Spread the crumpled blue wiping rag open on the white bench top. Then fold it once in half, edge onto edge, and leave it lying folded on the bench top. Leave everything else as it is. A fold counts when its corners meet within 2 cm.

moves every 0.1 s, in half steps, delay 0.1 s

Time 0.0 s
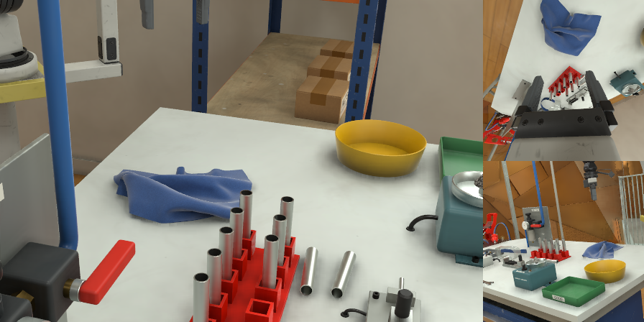C525 R484553462500600500586500551068

hold
R506510506500508500500
R513524516500520500500
R526544529500534500500
R536562540500546500500
R541574546500556500500
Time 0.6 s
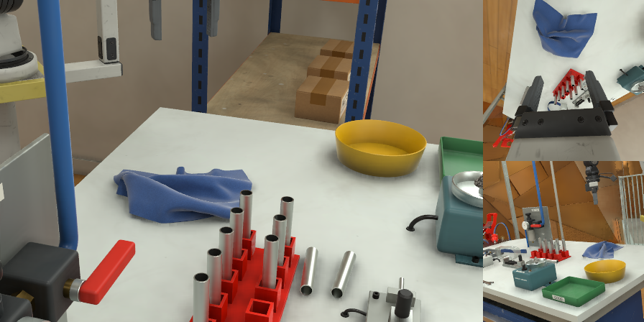C525 R488559466500600500594500535068

R544578549500560500500
R546578550500562500500
R545578551501562498500
R543578550501562498500
R543574548500558500500
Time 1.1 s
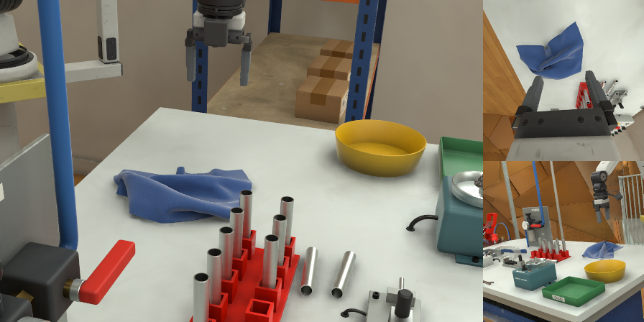C525 R499579479500600500598500482068

R537560539500548500500
R526544529501536498500
R515526517501522498500
hold
R502502501
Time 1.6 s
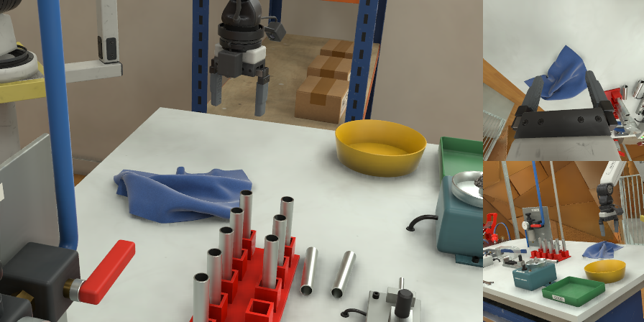C525 R507592487500600500587500451068

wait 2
R498520492500498500460
R497542486500498500460
R495564482500496500460
R497576483500494500472
R496576488
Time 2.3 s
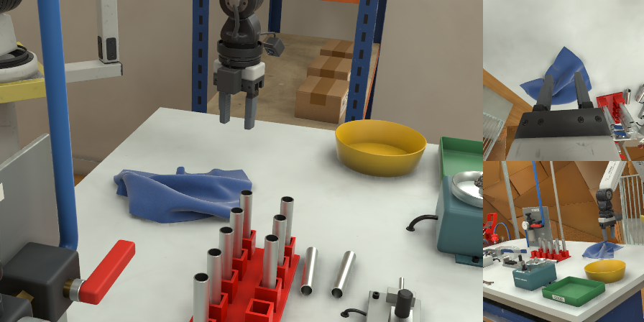C525 R506599485500600500588500452027

R498566492
R498554496
R499544497
R500526500
hold
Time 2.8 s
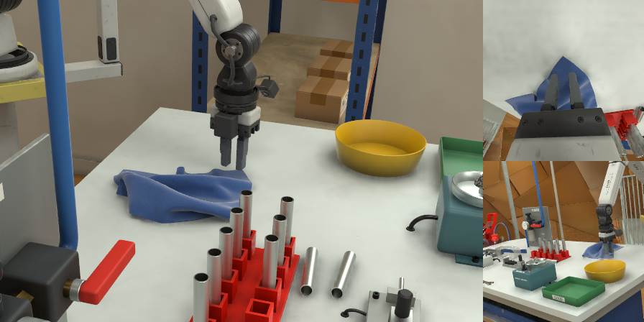C525 R506615483500600500589500454016

hold
hold
R500502500
R500508500
R500512500
R500512500
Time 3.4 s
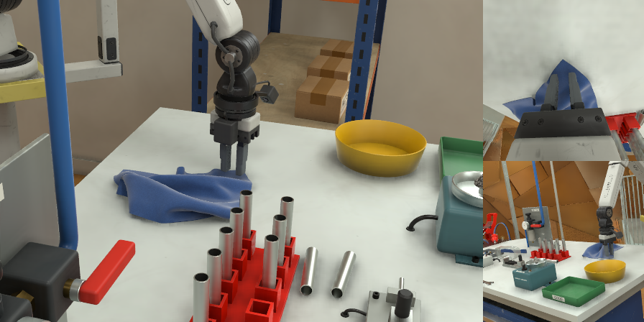C525 R506617483500600500589500454016

R500512500
R500512500
R500500500
hold
hold
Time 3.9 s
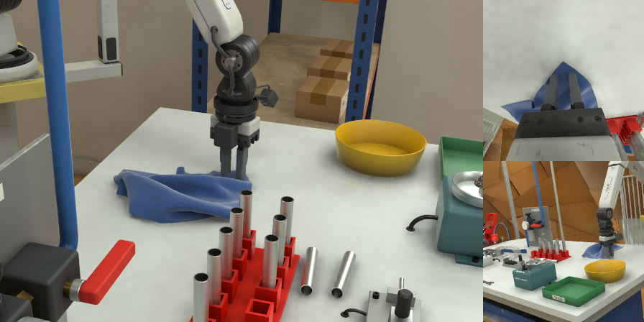C525 R506618483500600500589500454016

hold
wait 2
R504502508
R509502518
R516502534
R521502545
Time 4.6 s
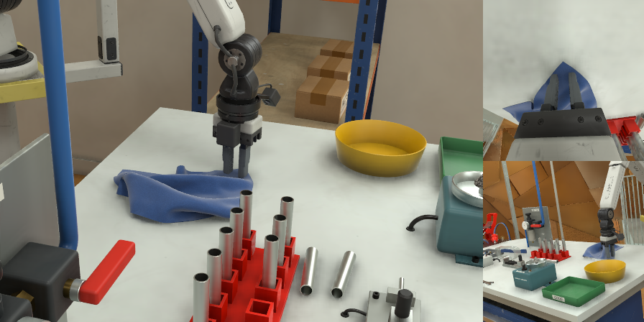C525 R507619485500600500589500454016

R523502552
R525502553
R525504553
R525504553
R522502553
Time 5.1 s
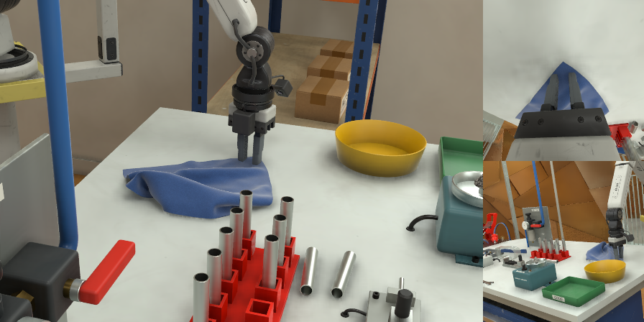C525 R513619498500600500589500454016

R522504553500500500500
R521504545
R517504535
R510504521
hold
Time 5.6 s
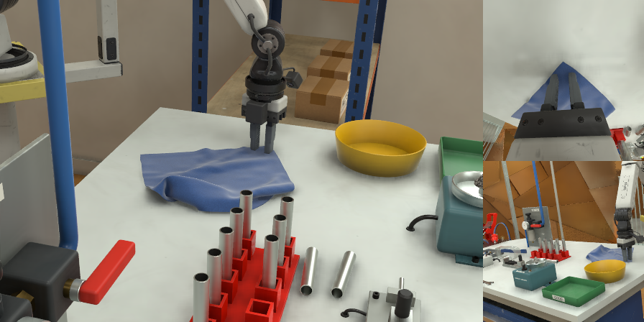C525 R518619509500600500589500454016

hold
hold
R498482499500500500539
R498458499
R496432492
R491424484500496500500
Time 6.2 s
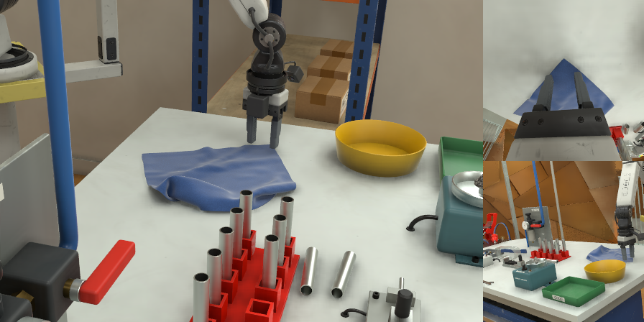C525 R518615510500600500589500454044

R484442470500466500500
R476470460499432502500
R469490448499416502500
R465498444500416500500
R465502441500418500500
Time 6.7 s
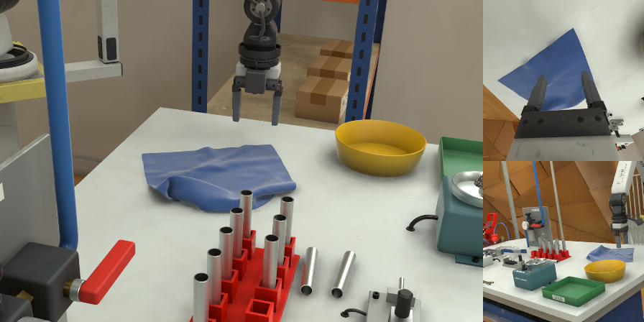C525 R514603501500600500600500491055

R467502442500418500500
R465502441500416500500
R465500441500416500500
R465500441499416502500
R464502442499416502500
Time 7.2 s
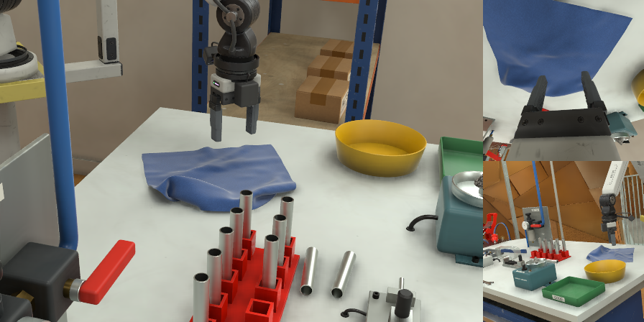C525 R504603486500600500580500561055

R464502442500416500500
R465502441500418500500
R465502441500418500500
R465502444500418500500
R467500445500418500500
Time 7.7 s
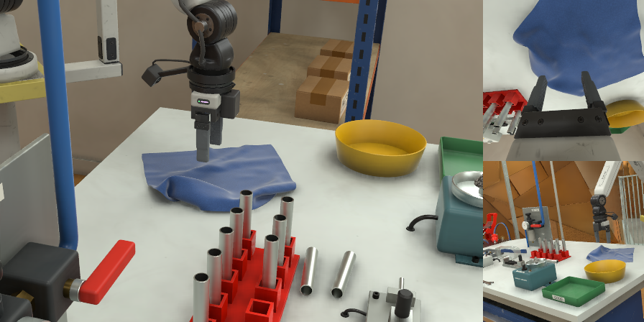C525 R495604471500600500518500598055

R467500442497418501500
R465502441497418501500
R468502447500426500500
R474502459500440500500
R484500473500460500500
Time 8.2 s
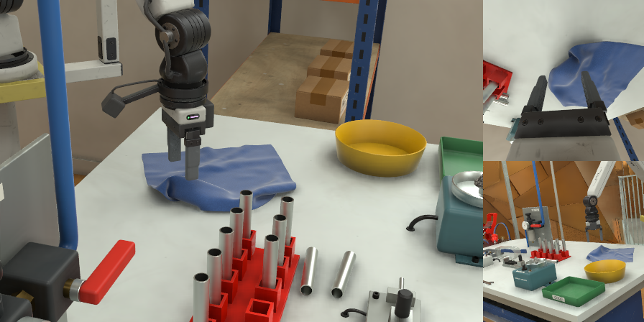C525 R486604456500600500450500586055

hold
hold
R500500500
hold
R499500502500500500489
R493506514
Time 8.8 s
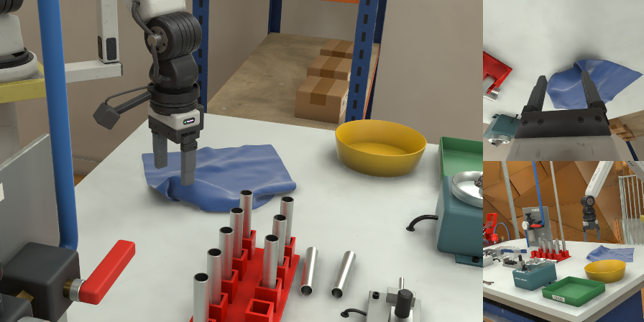C525 R484604453500600500435500576055

R486516529
R482530538
R483542537
R489546524
R496544509
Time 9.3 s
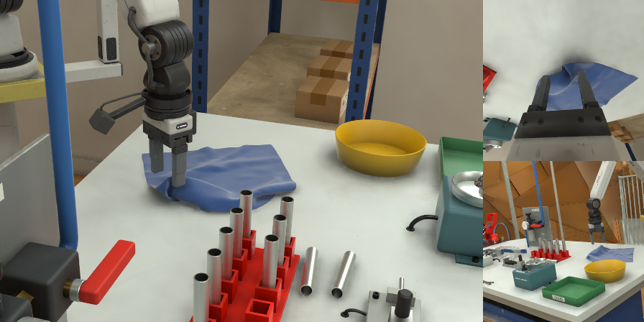C525 R481610460500600500435500576044

R499536502
R500524500
R500512500
hold
hold
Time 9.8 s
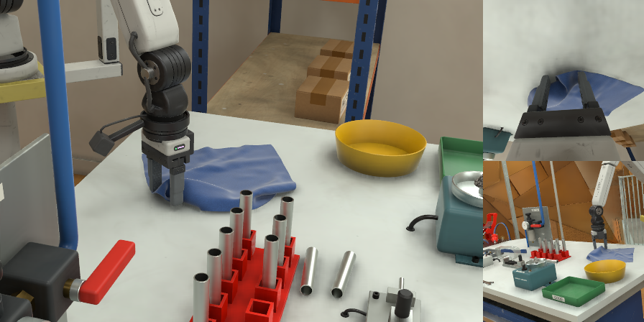C525 R481618461500600500435500576044

hold
R500500500500500500497
hold
hold
R500500500500500500497
hold
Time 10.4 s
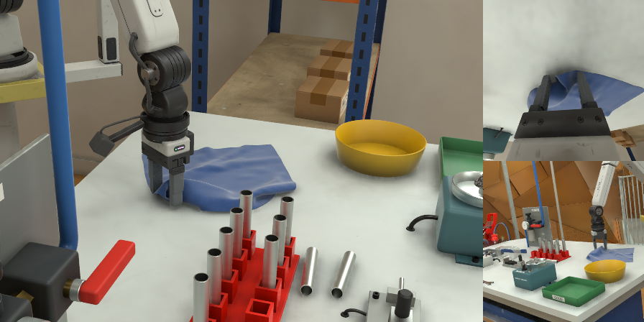C525 R481618461500600500435500576038

R500500500500500500497
hold
R500500500500500500497
hold
R500500500500500500497
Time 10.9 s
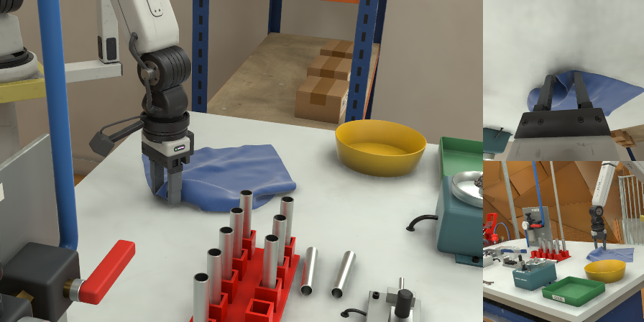C525 R481618461500600500435500576032

hold
R500500500500500500497
hold
R500500500500500500497
hold
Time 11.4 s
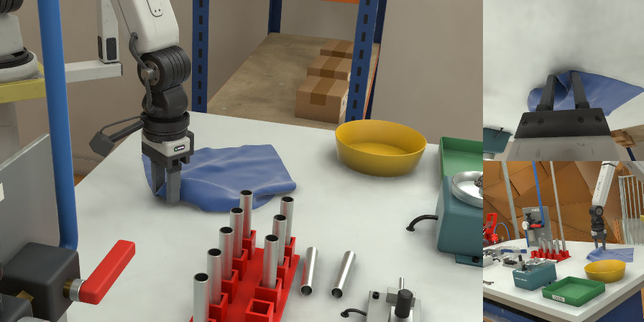C525 R481618461500600500435500576023

R500500500500500500497
hold
R500500500500500500497
hold
R500500500500500500497
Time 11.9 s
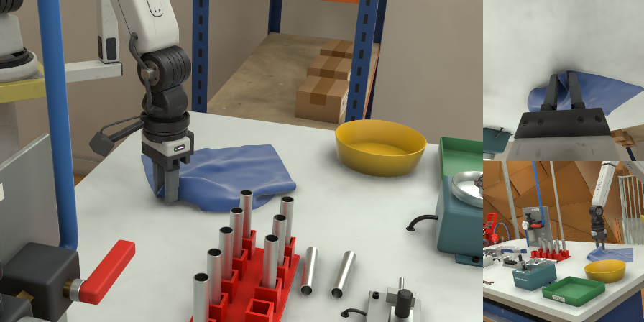C525 R481618461500600500435500576017

hold
R500500500500500500497
hold
R500500500500500500497
hold
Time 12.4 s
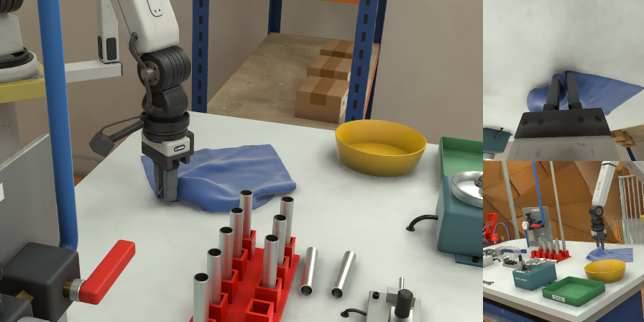C525 R481618461500600500435500576007

R500500500500500500497
hold
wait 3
R499486502492500494500
R499474504485500490500
R498470506480500487500
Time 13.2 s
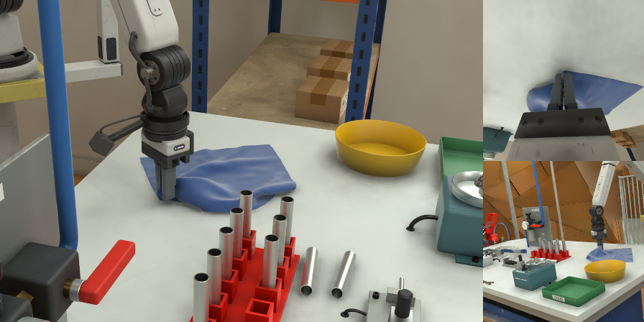C525 R481617461501600498435502576002

R497472505477500487500
R497472505477500487500
R499478504481502490500
R499486504484502492500
R499490502483502493500
